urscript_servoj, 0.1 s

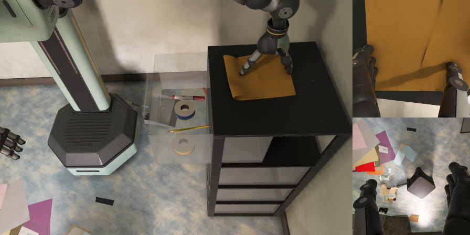R joints 121 -8 -116 70 -71 39 78, 554 78 938, 0 0 -100, 0 100 0, 126, tips 0 -75 145, 23 74 147, 0 74 147, -23 74 147. L joints -27 119 -53 49 -15 66 -168, 250 880 897, 0 0 -100, 14 -99 0, 126, tips 0 76 145, 23 -73 147, 0 -73 147, -23 -73 147. Torso joints 608. Camera 897 646 1560, -57 -7 -82, -2 100 -8
servoj([2.1054, -0.1437, -2.0275, 1.2300, -1.2431, 0.6731, 1.3625]) # right
rq_move(0) # right
set_thumb([0.000, -0.075, 0.145]) # right
set_index([0.023, 0.074, 0.147]) # right
set_middle([0.000, 0.074, 0.147]) # right
set_ring([-0.023, 0.074, 0.147]) # right
servoj([-0.4734, 2.0831, -0.9244, 0.8594, -0.2559, 1.1543, -2.9372]) # left
rq_move(0) # left
set_thumb([0.000, 0.076, 0.145]) # left
set_index([0.023, -0.073, 0.147]) # left
set_middle([0.000, -0.073, 0.147]) # left
set_ring([-0.023, -0.073, 0.147]) # left
set_torso([0.608])

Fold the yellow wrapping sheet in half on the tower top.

servoj([2.1053, -0.1453, -2.0282, 1.2281, -1.2433, 0.6740, 1.3621]) # right
servoj([-0.4774, 2.0790, -0.9213, 0.8588, -0.2537, 1.1508, -2.9358]) # left
